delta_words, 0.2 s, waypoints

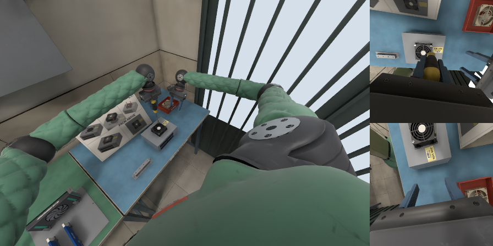R -69 604 650, -26 91 -34, -81 -1 58, 66. L -186 512 556, 0 100 1, 70 -1 71, 29. Base. Head -38 50. Camera 768, 0 77 64, 100 0 0

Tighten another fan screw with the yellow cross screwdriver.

R right 0 L right 1 down 3 away 1 cw 19 close 29 B500500500
